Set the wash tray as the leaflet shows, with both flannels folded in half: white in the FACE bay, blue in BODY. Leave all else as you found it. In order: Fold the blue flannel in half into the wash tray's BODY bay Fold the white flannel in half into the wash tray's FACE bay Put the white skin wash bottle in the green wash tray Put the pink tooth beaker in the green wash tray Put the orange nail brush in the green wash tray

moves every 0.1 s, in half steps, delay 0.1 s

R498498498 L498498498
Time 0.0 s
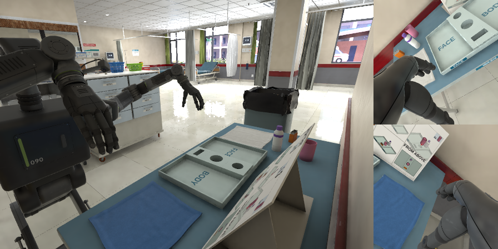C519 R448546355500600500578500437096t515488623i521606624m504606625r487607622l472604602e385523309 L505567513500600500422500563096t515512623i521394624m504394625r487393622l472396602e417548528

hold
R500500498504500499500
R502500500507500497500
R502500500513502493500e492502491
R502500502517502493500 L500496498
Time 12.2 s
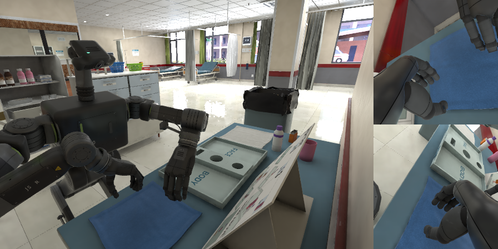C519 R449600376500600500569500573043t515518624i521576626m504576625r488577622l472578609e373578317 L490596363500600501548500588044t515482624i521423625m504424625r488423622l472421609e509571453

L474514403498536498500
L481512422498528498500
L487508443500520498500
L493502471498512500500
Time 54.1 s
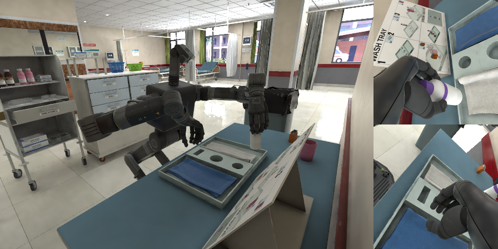C519 R502585431500600501563499577022t515528625i521565625m504565625r487565622l473567609e416557412 L570574437512599491533504594037t515480624i521428625m504428626r487434621l472432609e588556536

L411506439495500495500
L421514446495500495500
L432522454495500495500
L456528470495500497500
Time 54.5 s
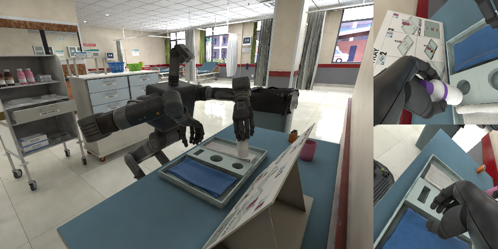C519 R502585431500600501563499577022t515528625i521565625m504565625r487565622l473567609e416557412 L553577424516598489533506594037t515480624i521429625m504428626r487434621l472432609e580554523

L475528484
L491518496498500498500
hold
hold
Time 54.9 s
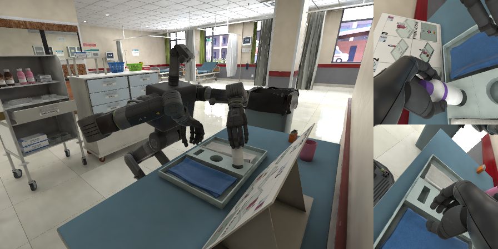C519 R502585431500600501563499577022t515528625i521565625m504565625r487565622l473567609e416557412 L548582420517598487533507594037t515480624i521429625m504428626r487434621l472432609e577557519

L499496504
hold
L501500504
L501508504499500496500
L501512504
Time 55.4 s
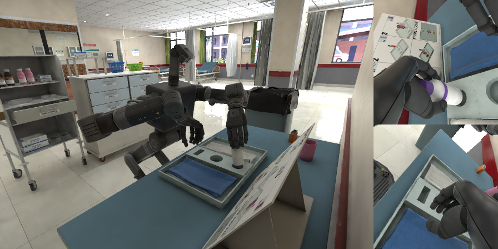C519 R502585431500600501563499577022t515528625i521565625m504565625r487565622l473567609e416557412 L548582421518598487533507594037t515480624i521429625m504428626r487434621l472432609e577557519

L499510504
L497504507
L493502507
L493500507
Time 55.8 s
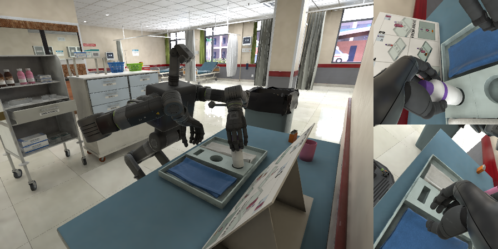C519 R502585431500600501563499577022t515528625i521565625m504565625r487565622l473567609e416557412 L548585421519597487533506594037t515480624i521429625m504428626r487434621l472432609e577559520

L495500507
L497502507502500502500
L501502504503500504500t502484497m500508497
L504502499505500505500
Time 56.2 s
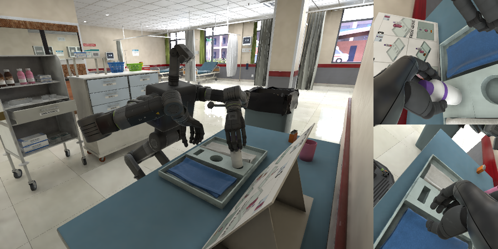C519 R502585431500600501563499577022t515528625i521565625m504565625r487565622l473567609e416557412 L547586422519597487533506594037t515480624i521429625m504428626r487434621l472432609e577559520

L509502494508500509500
L511504492510500512500e487494486
L515504491511500514500t501482496e487490484
L513506493511500514500e487490486
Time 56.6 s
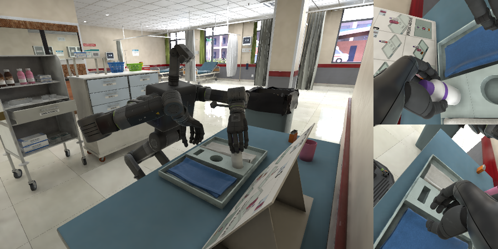C519 R502585431500600501563499577022t515528625i521565625m504565625r487565622l473567609e416557412 L548587420513599493533503594037t516480624i521429625m504429625r487434621l472432609e576559518

L511510494508500513500e487494486
L507512497506500509500e490496492
L506516499e495498495
L502512502500500502500e497498496
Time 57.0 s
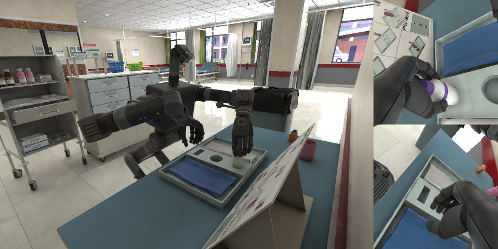C519 R502585431500600501563499577022t515528625i521565625m504565625r487565622l473567609e416557412 L551590419503600500533499594037t516480624i521428625m504428625r487434621l472432609e574557516

hold
hold
Lt500482496i499510498m501509497
hold
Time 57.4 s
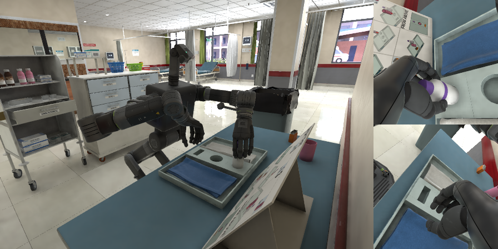C519 R502585431500600501563499577022t515528625i521565625m504565625r487565622l473567609e416557412 L551591419503600500533499594037t516480624i521428625m504428625r487434621l472432609e574557516

L499502504t500486497i500508498m500507498
Lt500495499i500503499m500502499
Lt501500500i500499500m500499500r500499500l500499500
Lt501501500i500498500m500499500r500498500l500498500
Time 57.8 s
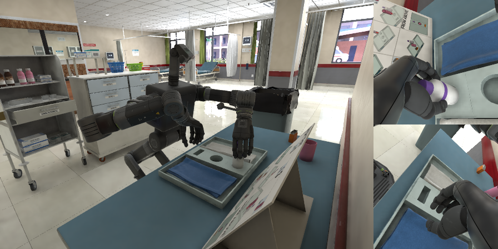C519 R502585431500600501563499577022t515528625i521565625m504565625r487565622l473567609e416557412 L551592419503600500533499594038t515481624i521428625m504428625r487434621l472432609e574557516

Lt500502500i500498500m500498500r500497500l500497500
Lt500502500i500498500m500498500r500497500l500497500
Lt500505500i500495500m500494500r500493500l500493500
L500496502500500500500t500509500i500490500m500490500r500484500l501486500
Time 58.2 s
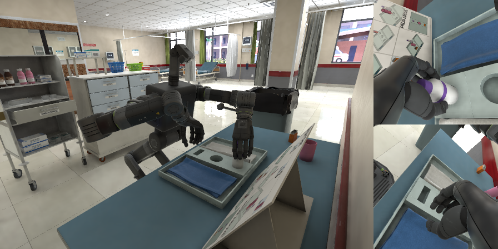C519 R502585431500600501563499577022t515528625i521565625m504565625r487565622l473567609e416557412 L551592419503600500533499594043t516483624i521425625m504425625r487431622l472429609e574558517

Lr500487500
Lr500491500l501494500
Lt500501500l500497500
Ll499497500
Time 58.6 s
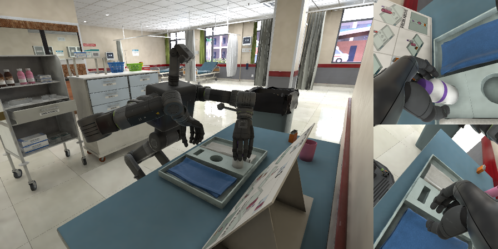C519 R502585431500600501563499577022t515528625i521565625m504565625r487565622l473567609e416557412 L551592419503600500533499594061t515491624i521416625m503416625r487415622l472414609e574557516

hold
Ll500499500
L498496502
L498482502e497480496
L499466504e498462498
L501448504e496444499
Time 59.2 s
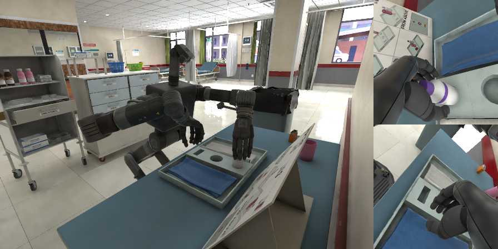C519 R502585431500600501563499577022t515528625i521565625m504565625r487565622l473567609e416557412 L551589419503600500533499594060t515491624i521416625m503415625r487415622l472413609e574554516

L501440504e492436501
L501436504e487440498
L500434502e482450493
L498444502
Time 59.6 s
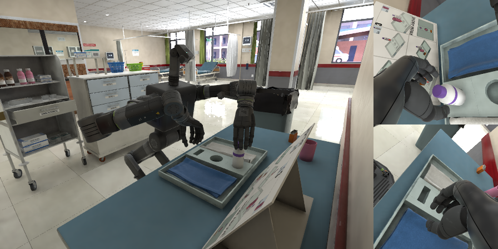C519 R502585431500600501563499577022t515528625i521565625m504565625r487565622l473567609e416557412 L551577419503600500533499594061t515491624i521416625m503415625r487415622l472413609e572542517

L498458502
L498474502e491484496
Le493488497
hold
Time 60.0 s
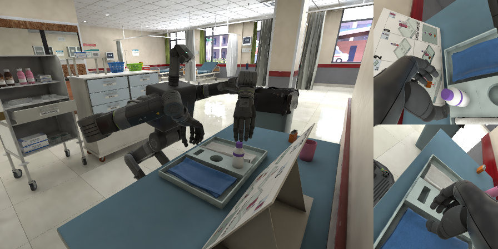C519 R502585431500600501563499577022t515528625i521565625m504565625r487565622l473567609e416558411 L551571418503600500533499594061t515491624i521416625m503415625r487415622l472413609e570538516

hold
hold
hold
B501500500
B509500500
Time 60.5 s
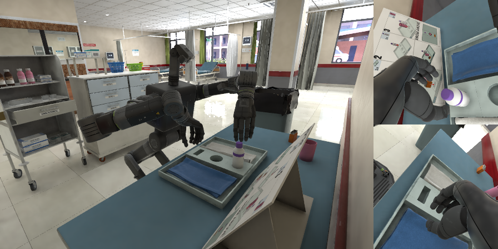C519 R502585431500600501563499577022t515528625i521565625m504565625r487565622l473567609e416557412 L551571418503600500533499594061t515491624i521416625m503415625r487415622l472413609e570538516

B522501500
B535502500
B542503500
B541503499
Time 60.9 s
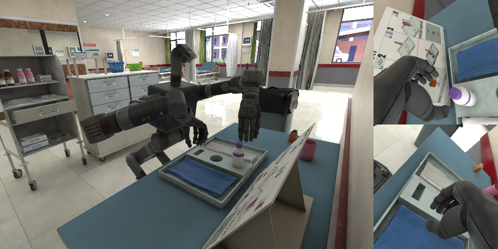C519 R510585426501600500563499577022t515528625i521565625m504565625r487565622l473567609e427557404 L559571413503600500533499594061t515491624i521416625m504415625r487415622l472413609e581538509

B531502499
B516501500
hold
hold
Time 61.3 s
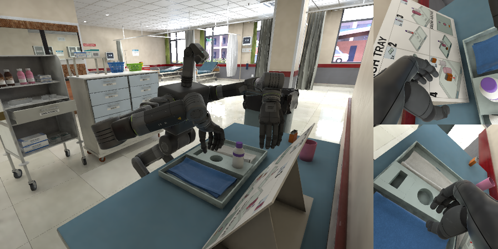C519 R521585418500600501563499577022t515528625i521565625m504565625r487565622l473567609e433557399 L569572405502600500533499594061t515491624i521416625m503415625r487415622l472413609e588538504

hold
hold
hold
hold
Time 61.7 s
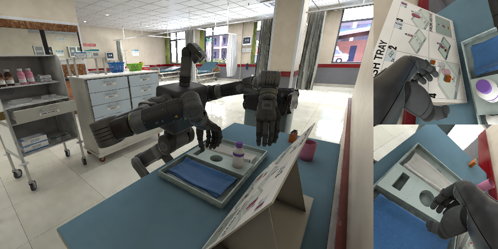C519 R519585419500600501563499577022t515528625i521565625m504565625r487565622l473567609e433557399 L568571406503600500533499594061t515491624i521416625m504415625r487415622l472413609e588538504

hold
hold
hold
hold
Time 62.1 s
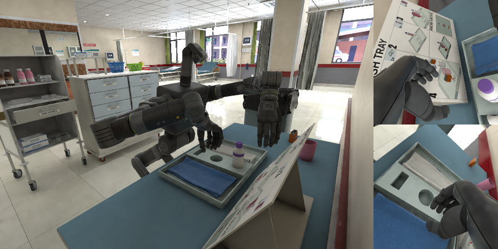C519 R520585419500600501563499577022t515528625i521565625m504565625r487565622l473567609e433557399 L568571406503600500533499594061t515491624i521416625m503415625r487415622l472413609e588538504

R505498483 L514496518500496500500t500501500i500499500m500499500r500498500l500499500
R507498460 L529494537500494500500t500502500i500498500m501498500r500497500l500498500
R512498435 L557496554500490500500t500503500i500497500m501497500r500497500l500497500
R513500418 L577500563500486502500m500498500
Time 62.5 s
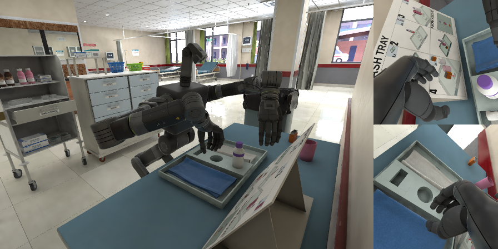C519 R520585415500600501563499577022t515528625i521565625m504565625r487565622l473567609e434558399 L571571409503600500531499595062t515492624i522415625m504415625r487414622l472412609e591538507

R515500408 L591508564500484502500t500504500i499496500m500496500r500496500l500497499e551506568
R516500410 L597514561500484502500t500502500i499498500m500498500r500498500l500499500e545506567
R512498424 L600520557500484502500t500505500i500495500m500495500r500495500l500495498
R508498444 L604524554500484502500t500502500i500498500m500498500r500499500l500498499
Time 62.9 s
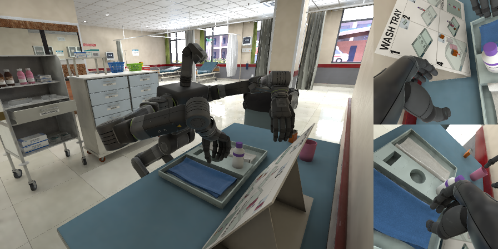C519 R523585397500600501563499577022t515528625i521565625m504565625r487565622l473567609e440558397 L588573421502600500521499598070t515495624i521411625m504411625r487410622l472409609e602539521

R505496471 L605526552500486502500t500506500i500494500m500494500r500495500l500495498
L605526550500486500500t500502500i500498500m500498500r500498500l500498499
L605524548500486500500t500505500i500496500m500496500r500495500l500496498e517516537
R499498504498498500500 L605522548500486500500l500498499
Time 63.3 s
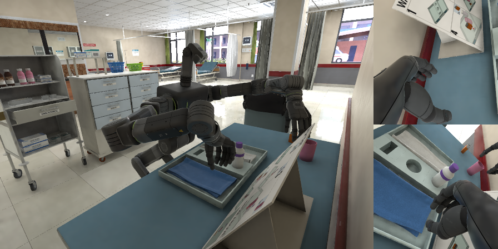C519 R524585389500600501563499577022t515528625i521565625m504565625r487565622l473567609e444558396 L610578431501600500510500599080t515501624i521405625m504406625r487406622l472404607e608544531

L601518548500488500500
L592520546500490500500m500499500
L574518537500492500500
L550518527500494500500
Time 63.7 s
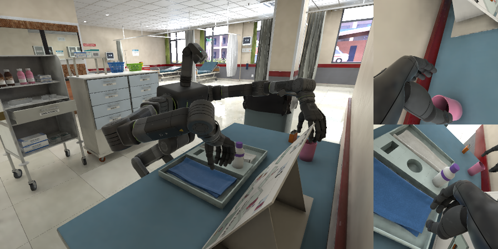C519 R524585389500600500563500578022t515528625i521565625m504565625r487565622l473567609e444558396 L633583441500600500501500600085t515504624i521403625m504403625r487403622l472402606e611548538

R498496502 L525512516
L507502507
hold
hold
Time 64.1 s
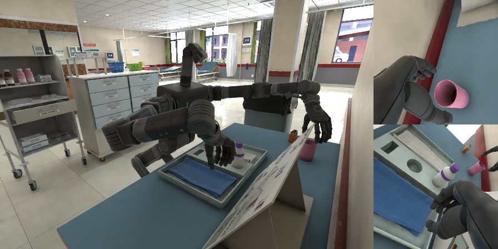C519 R524585389500600500563500578022t515528625i521565625m504565625r487565622l473567609e444558396 L638586443500600500499500600086t515504624i521403625m504403626r487403622l472402606e612550539

hold
L498510502
L496524503498498500500
L495538505
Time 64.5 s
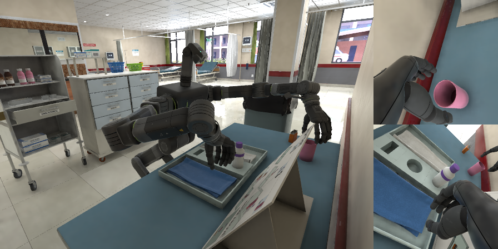C519 R524585389500600500563500578022t515528625i521565625m504565625r487565622l473567609e444558396 L637587443500600500499500600086t515504624i521403625m504403625r487402622l472402606e612550539

L495542507e505516505
L499536504
L498526502
L498514502
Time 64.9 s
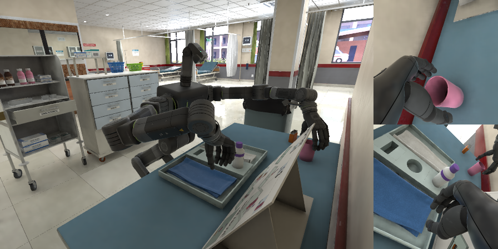C519 R524585389500600500563500578022t515528625i521565625m504565625r487565622l473567609e444558396 L637595443500600500498500600086t515504624i521403625m504403626r487402622l472402606e613553541

hold
hold
Lt500496500i500503500m500502500r501502500l500498499
Lt500491500i500509500m500508500r501508500l500503501
Lt500487500i500512500m500512500r500511500l500506503
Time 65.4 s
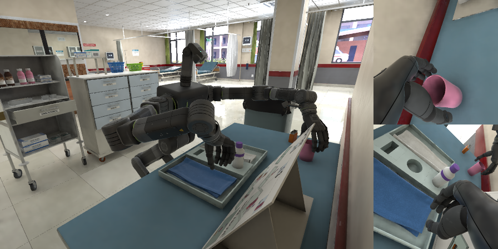C519 R524585389500600500563500578022t515528625i521565625m504565625r487565622l473567609e444558396 L637596443500600500498500600081t515501624i521405625m504405625r488404622l472402605e613554541

L498498502t500488500i500512500m500512500r500511500
Lt500489500i500510500m500511500r500511500l500508502
Lt500491500i500504500m500502500r500507500l501512501
Lt501479497i500510499m500504499r500505500l500511501
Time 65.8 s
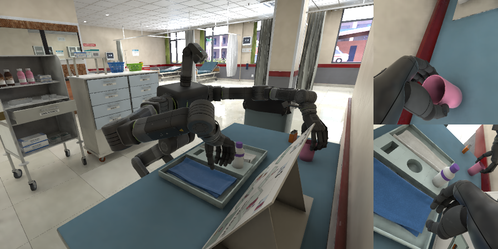C519 R524585389500600500563500578022t515528625i521565625m504565625r487565622l473567609e444558396 L637596443500600500498500600054t515488624i521419625m504419626r488419622l472412609e613554541

Lt502466492i500517497m500508498l500506500
L501496504t503466491i499520497m500510498
L501478504i499522496m500513497r500503500l500502500
L501460504t502472493i499520497r500504500l500503500
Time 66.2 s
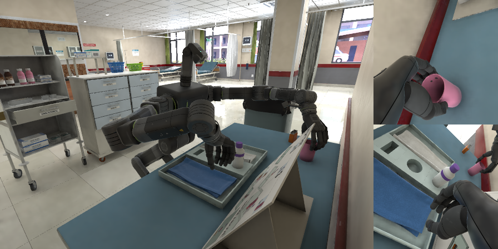C519 R524585389500600500563500578022t515528625i521565625m504565625r487565622l473567609e444558396 L637596443500600500498500600050t515483624i521419625m504418625r488422622l472421609e613554541

L498448502t501477495i499516498m501510498
L498450502t501482497i499513499m501508499
L498468502t501486498i500511499m501506499
L498486502t500489498i500509499
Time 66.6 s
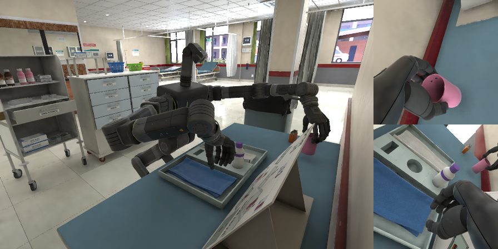C519 R524585389500600500563500578022t515528625i521565625m504565625r487565622l473567609e444558396 L637586443500600500498500600051t515485624i521419626m504418625r488425622l472423609e612550540

Lt500490499i500508499
Li499509499
Lt501486498i499510499
L488494502500502500500t501483497m500506499
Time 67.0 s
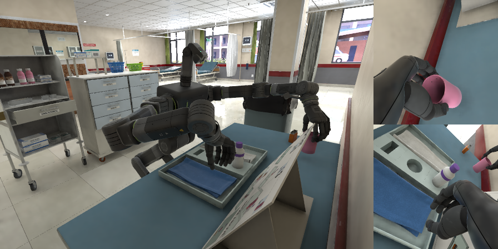C519 R524585389500600500563500578022t515528625i521565625m504565625r487565622l473567609e444558396 L637586443500600500498500600052t515486624i521420625m504419625r488425622l472423609e612550540

L469490500500504498500t501482497i499510499
L445486498497508496500e503488514
L420484499495510497500t501483498
L400484500495512495500
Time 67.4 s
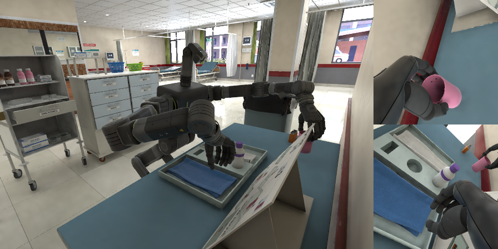C519 R524585389500600500563500578022t515528625i521565625m504565625r487565622l473567609e444558396 L629585443502600499502501600051t515485624i521420625m504419625r488425622l472423609e613549542

L389484502497514494500
L383484506497514494500e500482512
L386482509497512496500t501485498i500510499e498476511
L386482511497512496500
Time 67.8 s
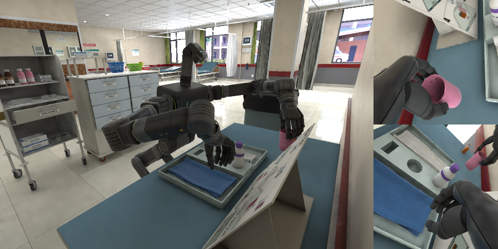C519 R524585389500600500563500578022t515528625i521565625m504565625r487565622l473567609e444558396 L606582443506600496511503599051t515485624i521420625m504419625r488425622l472423609e613546546

L386478509495512497500
L386482509495512497500
L385480507497512496500
L387480503497510496500t501486498i499509499m500505499e486470468
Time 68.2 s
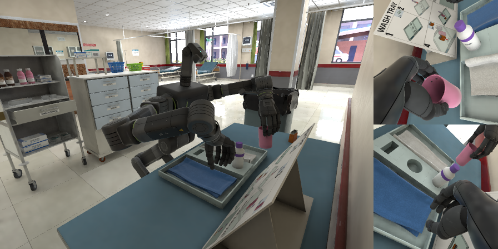C519 R524585389500600500563500578022t515528625i521565625m504565625r487565622l473567609e444558396 L583578445508599492520506598051t515486624i521420625m504419625r488425622l472423609e612541546

L385482497497510496500e480464457
L385486493497510496500e473466444
L384488489498508498500e468468437
L385494485498508498500
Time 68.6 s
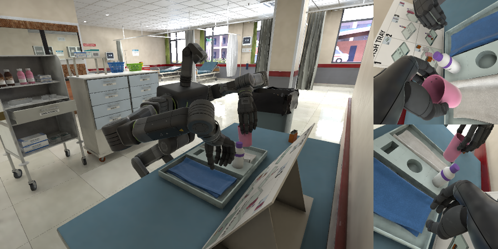C519 R524585389500600500563500578022t515528625i521565625m504565625r487565622l473567609e445558396 L559576443511599490527507596051t516486624i521420625m504419625r488425622l472423609e608535537

L385500483498508498500
L393514481498508498500
L407526479498506498500
L432536482498504498500
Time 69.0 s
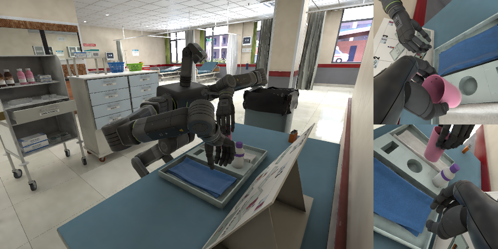C519 R524585389500600500563500578022t515528625i521565625m504565625r487565622l473567609e445558396 L535578438512599488532507594051t516486624i521420625m504419625r488425622l472423609e598530519

L457540490
L481532495
hold
hold
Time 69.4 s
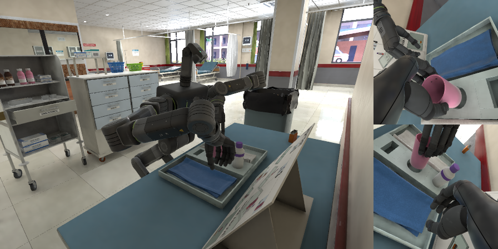C519 R524585389500600500563500578022t515528625i521565625m504565625r487565622l473567609e445558396 L529585436512599488533508594051t516486624i521420625m504419625r488425622l472423609e595533514

L501498504
Le496494499
Lt500485498m501505499
L498496502500502498500
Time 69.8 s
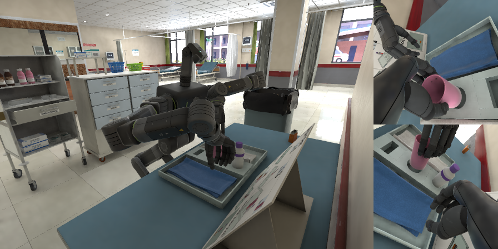C519 R524585389500600500563500578022t515528625i521565625m504565625r487565622l473567609e445558396 L529585437512599488533508594051t516486624i521420625m504419625r488425622l472423609e595532514

hold
L500498502
L500500502
L503510504
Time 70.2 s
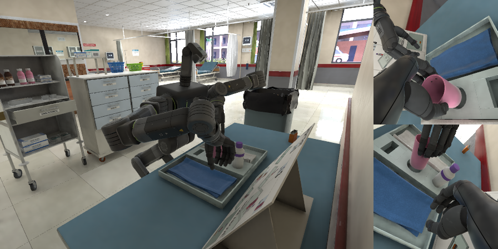C519 R524585389500600500563500578022t515528625i521565625m504565625r487565622l473567609e445558396 L529585436512598488534508594051t515486624i521420625m504419625r488425622l472423609e595532514

L501518504
L500516502
L498508502
L497504505
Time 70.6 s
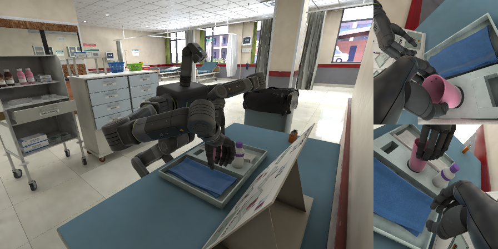C519 R524585389500600500563500578022t515528625i521565625m504565625r487565622l473567609e445558396 L529588436512598488534508594051t515486624i521420625m504419625r488425622l472423609e595534513

L493502507
L493502507
L495502507500500502500
L499502504
